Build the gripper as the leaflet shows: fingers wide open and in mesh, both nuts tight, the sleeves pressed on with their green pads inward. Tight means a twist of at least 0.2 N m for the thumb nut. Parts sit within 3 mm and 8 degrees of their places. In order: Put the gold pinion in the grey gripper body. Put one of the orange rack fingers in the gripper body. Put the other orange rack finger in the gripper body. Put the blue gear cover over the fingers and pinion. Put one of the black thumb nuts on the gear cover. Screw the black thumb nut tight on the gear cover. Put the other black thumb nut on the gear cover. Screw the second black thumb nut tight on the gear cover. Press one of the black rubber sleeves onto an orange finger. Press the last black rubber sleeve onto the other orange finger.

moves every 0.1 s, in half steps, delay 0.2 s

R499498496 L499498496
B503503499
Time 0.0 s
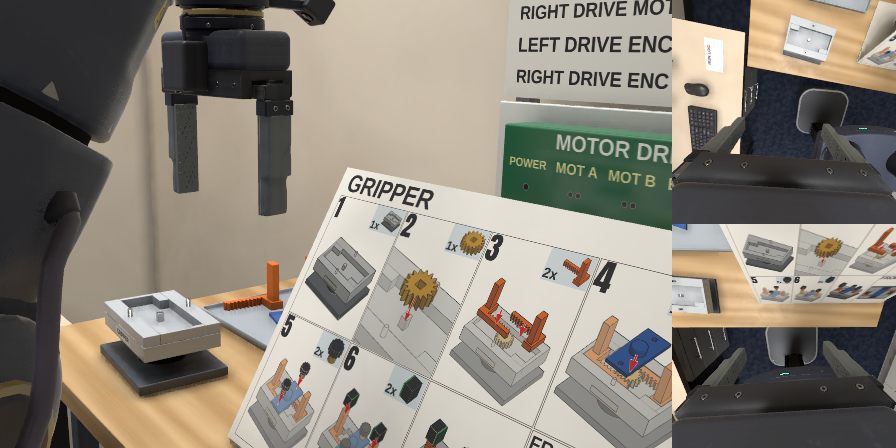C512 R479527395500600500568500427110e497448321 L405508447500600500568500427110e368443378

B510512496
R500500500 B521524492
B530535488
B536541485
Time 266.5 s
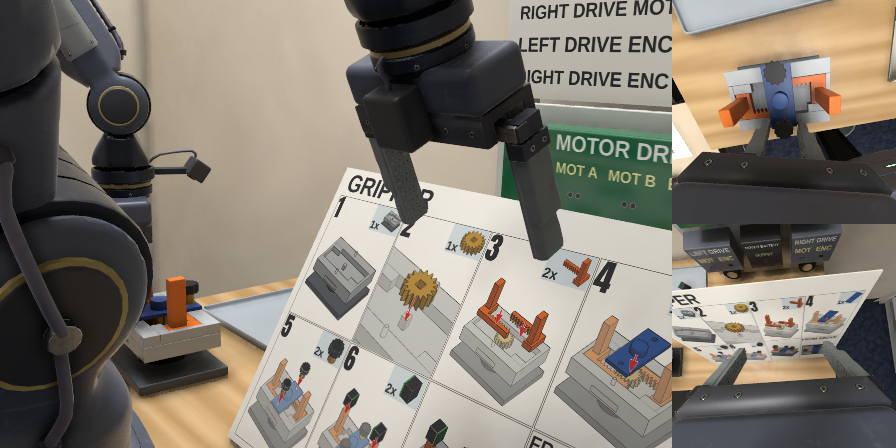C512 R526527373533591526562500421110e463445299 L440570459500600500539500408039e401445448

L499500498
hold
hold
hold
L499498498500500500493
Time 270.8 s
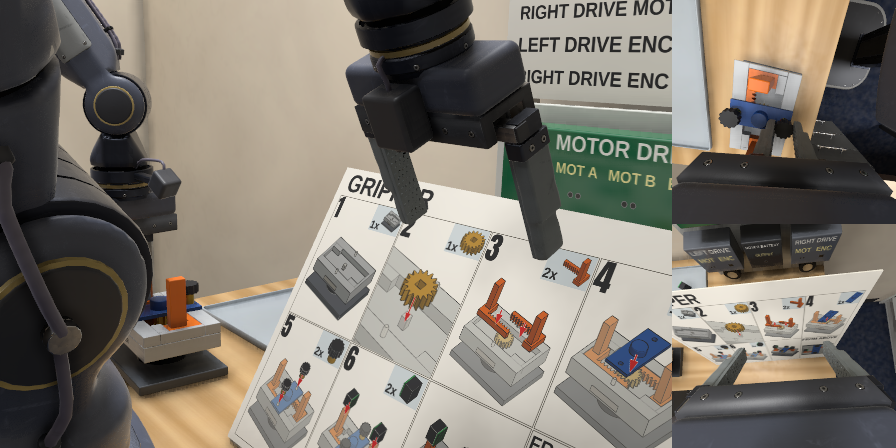C512 R526527373533591526562500421110e463445299 L440570459500600501421501439025e398446451

L499498498500584500500
L499498498500586500500
L499498498501584502500
L499498498501584502500
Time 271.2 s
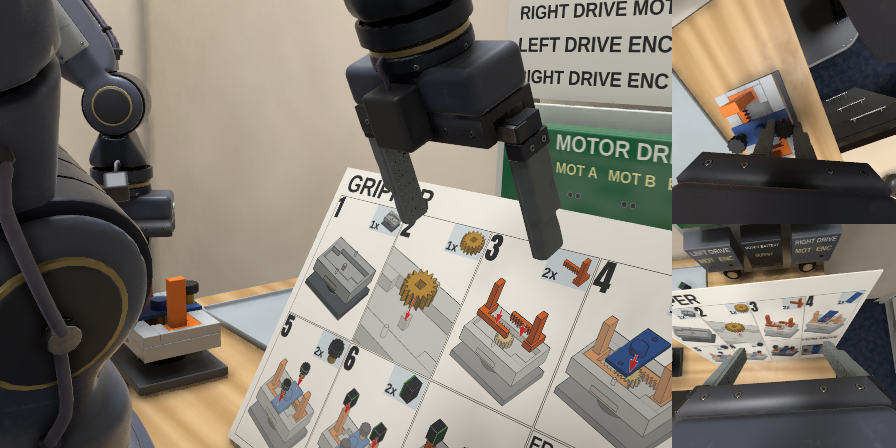C512 R526527373533591526562500421110e463445299 L440570459501600501400501495025e396447453

L497498499500586500500
L497498499500584500500
L497498499500586500500
L499498498500584500500
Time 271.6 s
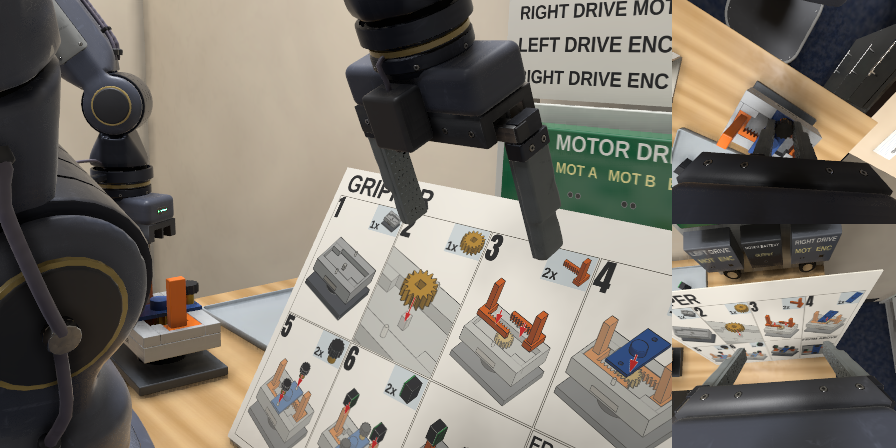C512 R526527373533591526562500421110e463445299 L440570459500600501414500551025e395448454

L499498498500570500500
L497498499500540500500
hold
hold
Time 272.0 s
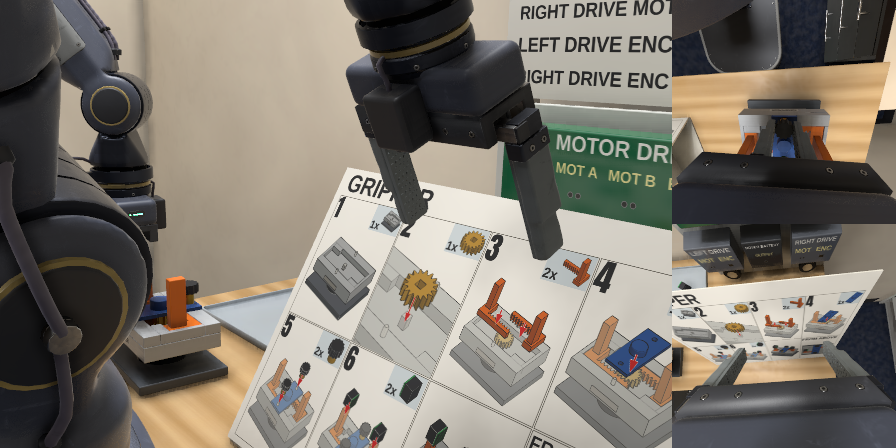C512 R526527373533591526562500421110e463445299 L440570459501600500455500590024e393449456

hold
L497498499500500500514
hold
hold
hold
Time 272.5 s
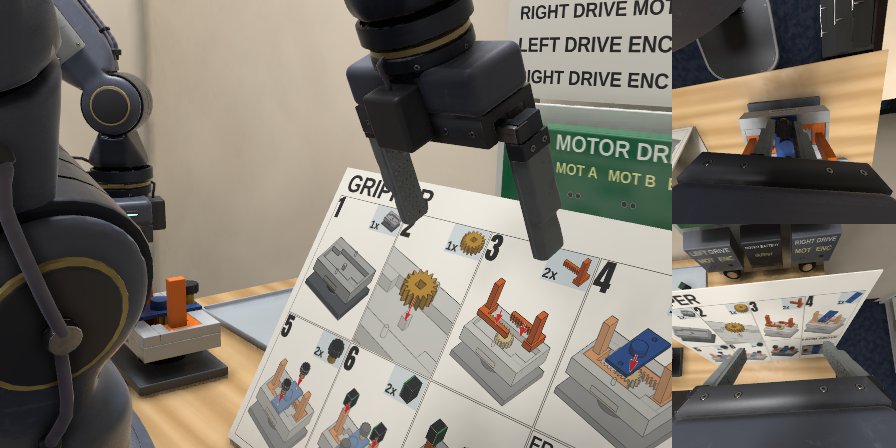C512 R526527373533591526562500421110e463445299 L440570459501600500461500592024e393449456

hold
L500500500
hold
hold
hold
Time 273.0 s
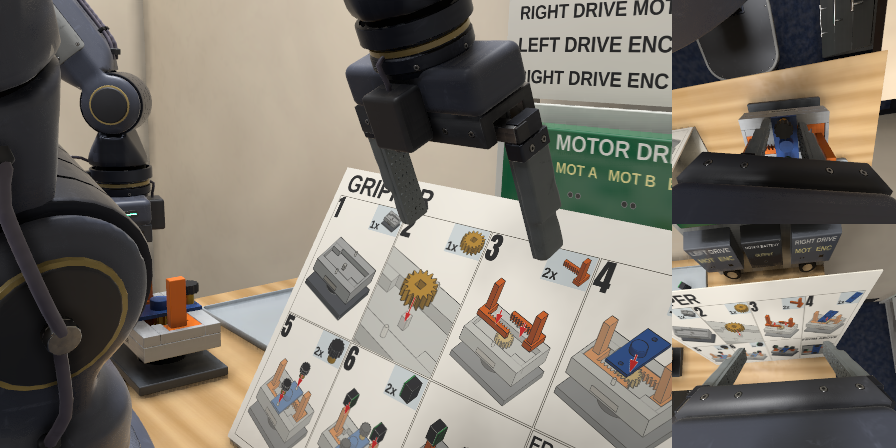C512 R526527373533591526562500421110e463445299 L440570459501600500461500592038e393449456

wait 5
L499498498500488500500
L499498498500464500500
L499500498500444500500
L499500498500436500500
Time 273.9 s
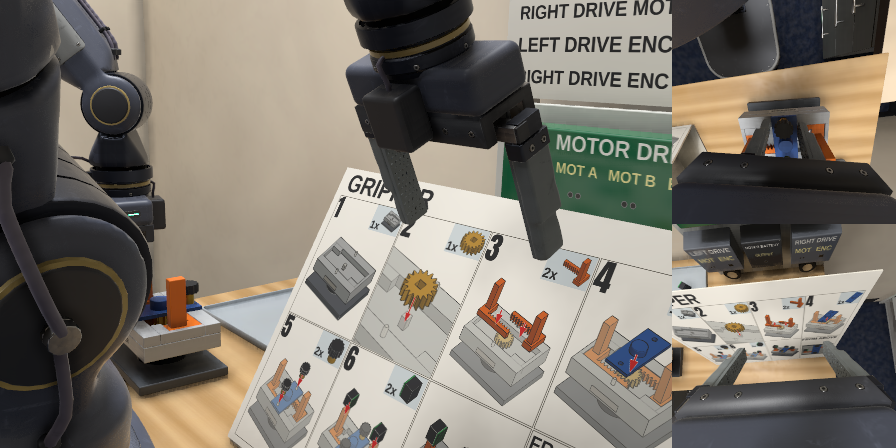C512 R526527373533591526562500421110e463445299 L440570459501600500455500589038e393449456

L499500498500434500500
L500498500502434499500
L500498500502436499500
L499498498500434500500
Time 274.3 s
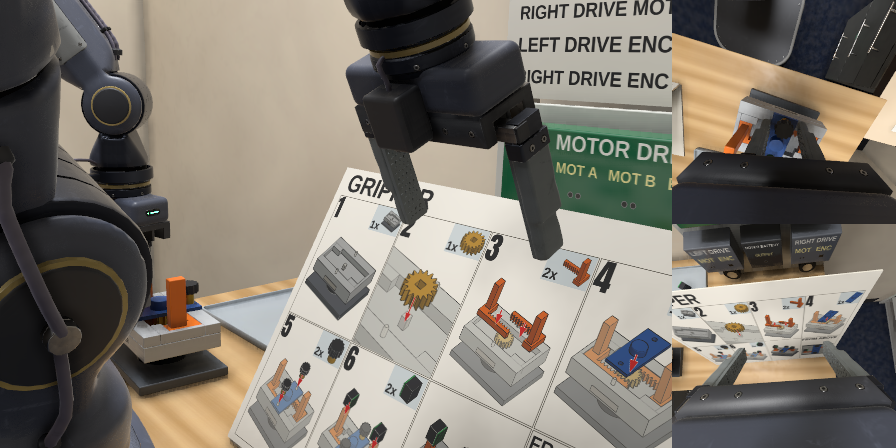C512 R526527373533591526562500421110e463445299 L440570459500600500421500561038e394448455

L497500499500436500500
L498500501500434500500
L499500498500434500500
L499498498500436500500
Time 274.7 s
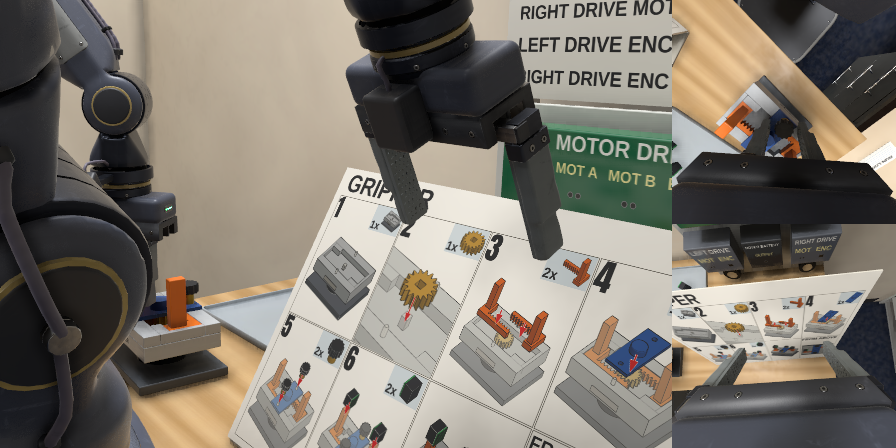C512 R526527373533591526562500421110e463445299 L440570459500600501402500519038e396447454

L499498498500436500500
L498498501500436500500
L498500501502434499500
L499500498502434499500
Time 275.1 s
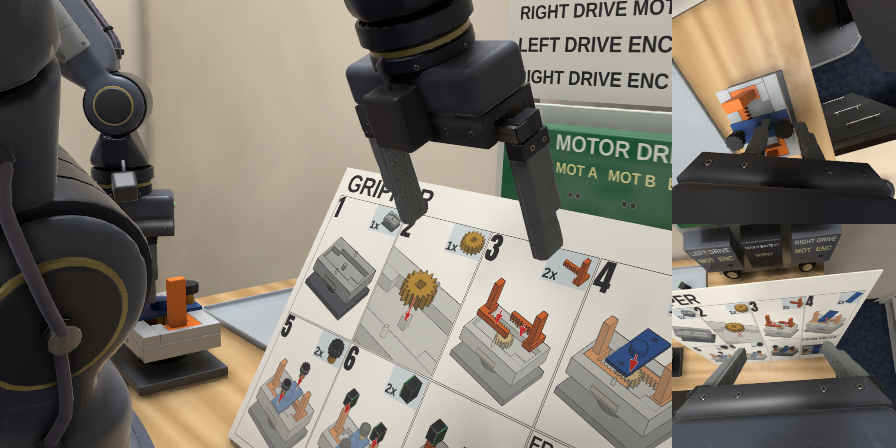C512 R526527373533591526562500421110e463445299 L440570459500600501404500473038e397447452

L499500498500434500500
L499500498500436500500
L499498498500436500500
L497498499500434500500
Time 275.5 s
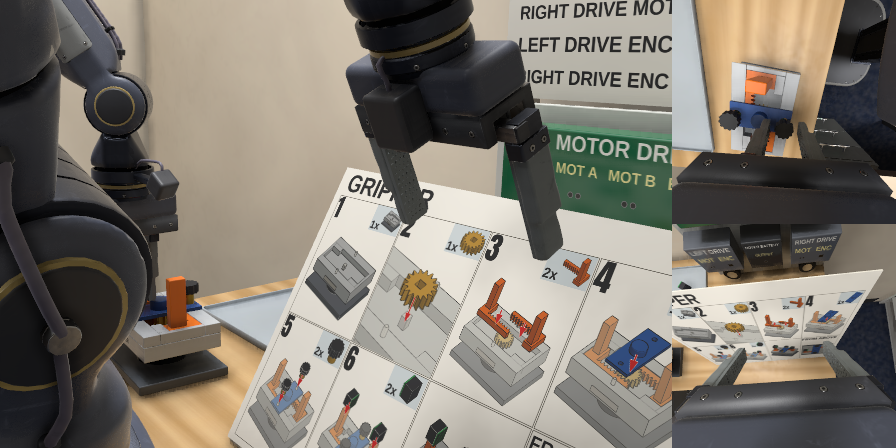C512 R526527373533591526562500421110e463445299 L440570459499600501426500433038e398446451

L498498501499434498500
L498500501500436500500
L497500499500436500500
L499500498500434500500
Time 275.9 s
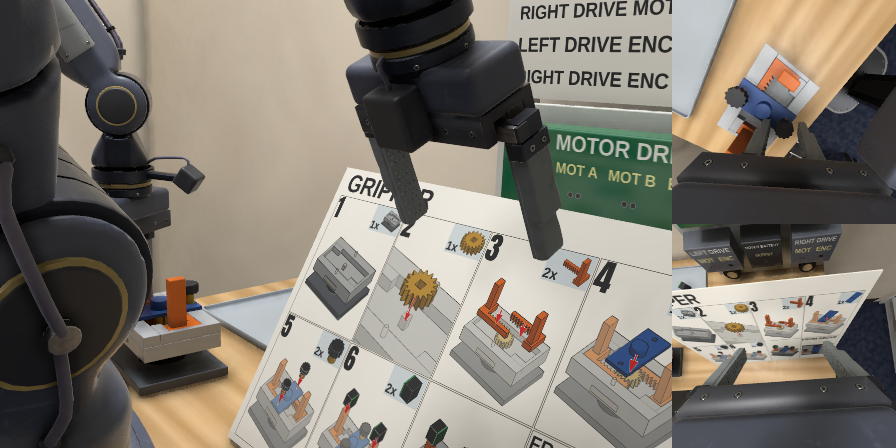C512 R526527373533591526562500421110e463445299 L440570459500600501465501407038e399446450

L499498498500436500500
L499498498500436500500
L499500498500434500500
L497500499502446499500
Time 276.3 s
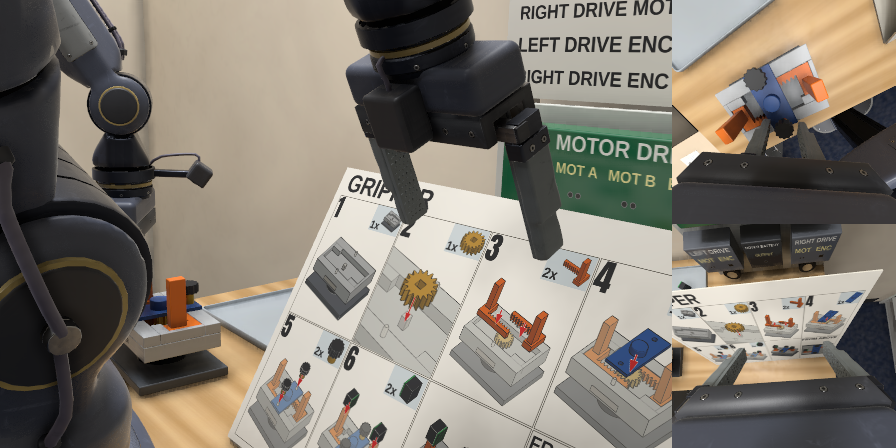C512 R526527373533591526562500421110e463445299 L440570459499600500504500400038e400445449

L498498501502472499500
L499498498500492500500
hold
hold
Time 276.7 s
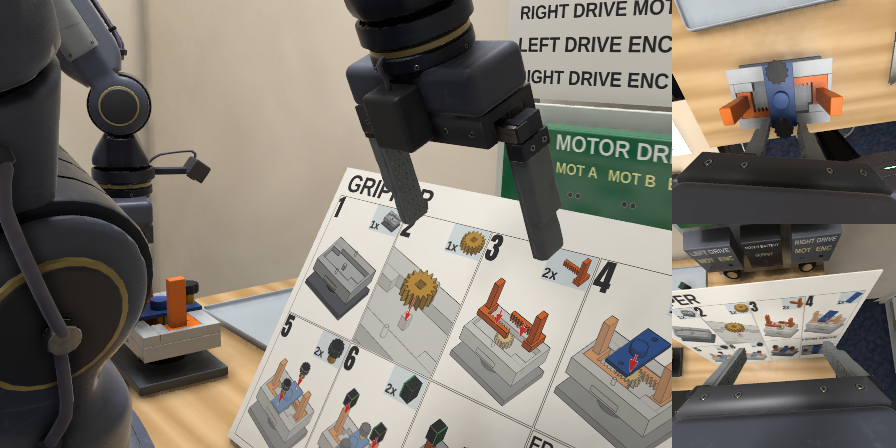C512 R526527373533591526562500421110e463445299 L440570459499600501539501408038e401445448

L498500501
hold
hold
hold
L499498498500500500493
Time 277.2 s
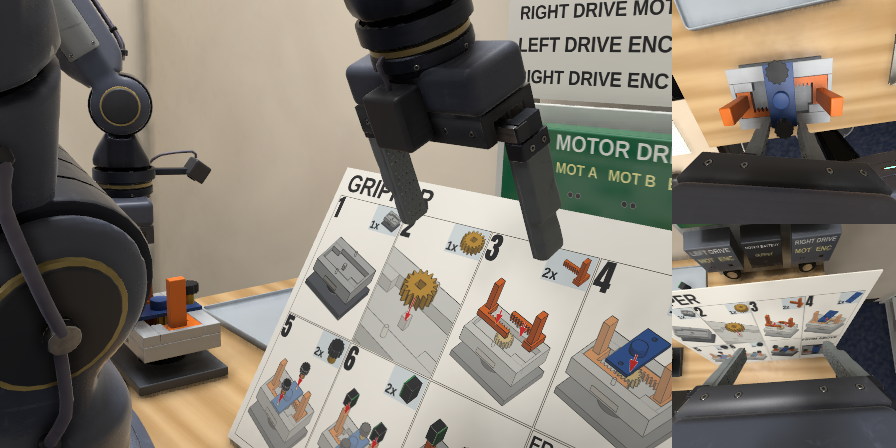C512 R526527373533591526562500421110e463445299 L440570459499600500539501408038e402445448

hold
hold
L498500501500500500493
hold
L498500501500500500493
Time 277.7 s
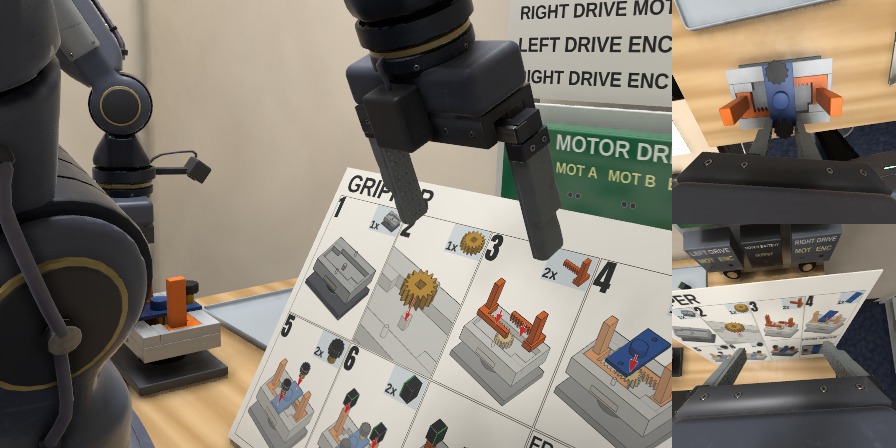C512 R526527373533591526562500421110e463445299 L440570459499600500539501408026e402445448

hold
hold
hold
hold
hold
L499498498
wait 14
L497498499500514500500
L497498499500546500500
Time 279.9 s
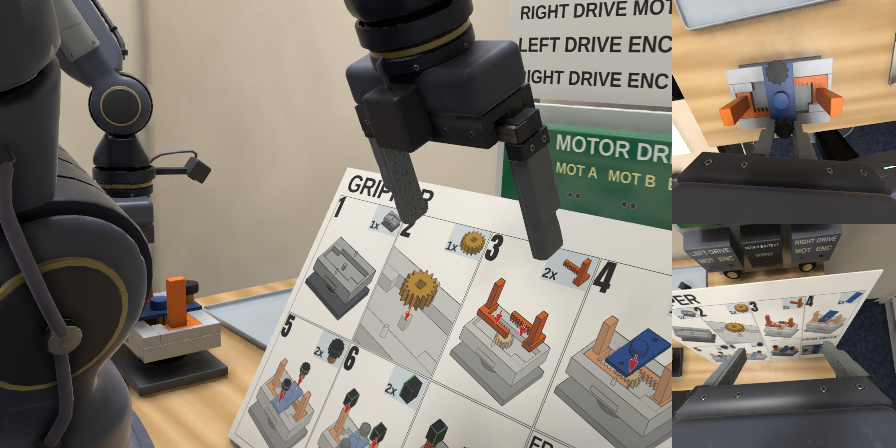C512 R526527373533591526562500421110e463445299 L440570459499600500539501408025e402445448

L497498499500572500500
L499498498500582500500
L499498498500584500500
L499498498500584500500
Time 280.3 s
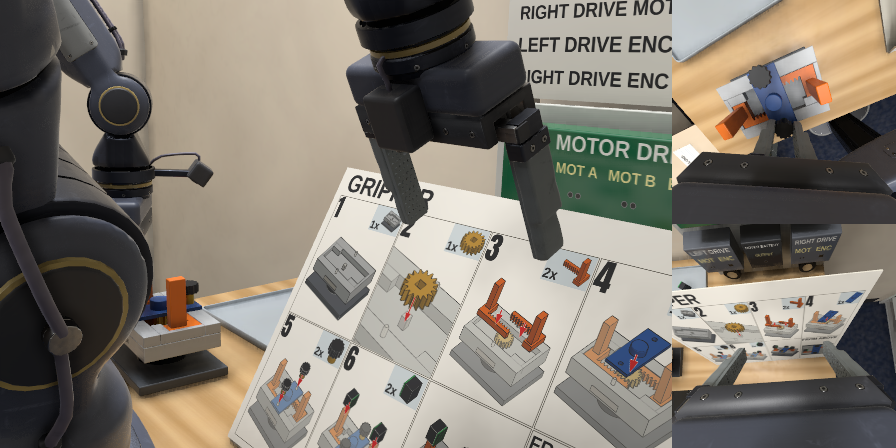C512 R526527373533591526562500421110e463445299 L440570459499600501505501400025e401445449

L499498498500586500500
L499498498500586500500
L499498498500584500500
L499498498500584500500
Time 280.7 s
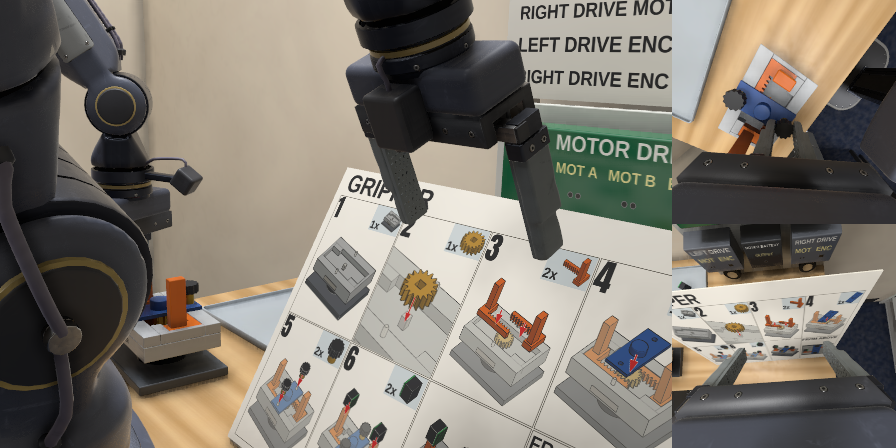C512 R526527373533591526562500421110e463445299 L440570459499600501448501415025e399446450

L499498498500584500500
L499498498500584500500
L499498498500586500500
L499498498500584500500
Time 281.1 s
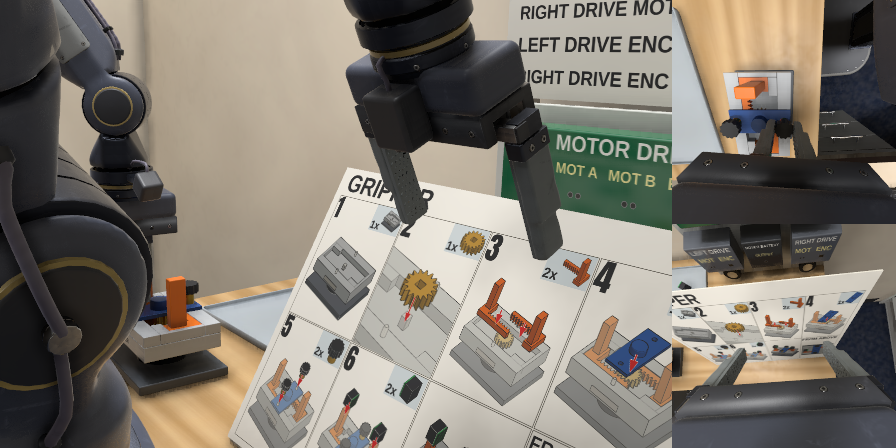C512 R526527373533591526562500421110e463445299 L440570459500600501409501459025e397446452

L497498499500586500500
L497498499501584502500
L497498499501584502500
L499500498501586502500
